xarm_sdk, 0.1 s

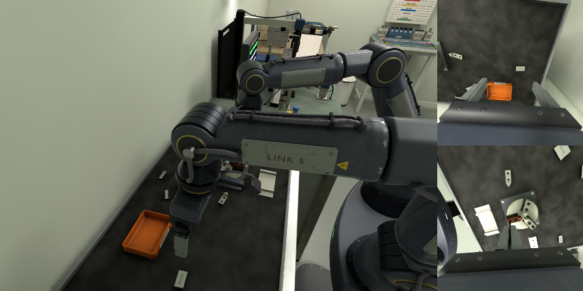R 495 98 1080, 0 0 -100, 100 10 0, 4. L 446 413 1117, 10 3 -99, -28 96 0, 100. Base. Camera 260 633 1530, 41 -68 -60, -85 -53 3
right.set_servo_cartesian([494.7, 98.1, 1080.2, 179.8, 0.1, 95.5])
right.set_gripper_position(28)
left.set_servo_cartesian([445.9, 412.8, 1117.5, -179.7, 6.2, -163.9])
left.set_gripper_position(771)
base.move(0.0, 0.0, 0.0)

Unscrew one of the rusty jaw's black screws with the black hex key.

right.set_servo_cartesian([494.6, 97.7, 1078.5, 179.9, 0.2, 121.5])
right.set_gripper_position(0)
left.set_servo_cartesian([445.9, 412.9, 1117.7, -179.7, 6.1, -164.0])
